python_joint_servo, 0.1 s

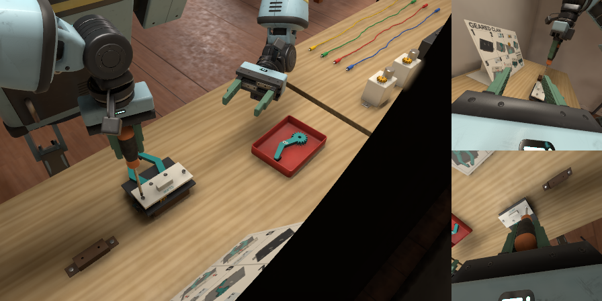R joints 151 9 -113 110 -61 66 100, 385 10 214, 1 0 -100, -21 -98 0, 29. L joints -6 115 -17 123 -128 -57 15, 395 271 200, 42 -91 0, -91 -42 0, 66. Torso joints 407. Base. Camera 838 -115 688, -53 42 -74, 60 80 2
right.servo_j([2.630, 0.151, -1.964, 1.912, -1.073, 1.147, 1.749])
right.gripper.move(0.029)
left.servo_j([-0.113, 2.003, -0.290, 2.153, -2.228, -0.999, 0.264])
left.gripper.move(0.066)
torso.move(0.407)
base.move(0.000, 0.000, 0.000)

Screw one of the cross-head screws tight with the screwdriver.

right.servo_j([2.614, 0.152, -1.961, 1.911, -1.084, 1.150, 1.658])
right.gripper.move(0.000)
left.servo_j([-0.131, 1.997, -0.278, 2.147, -2.232, -0.996, 0.264])
torso.move(0.409)
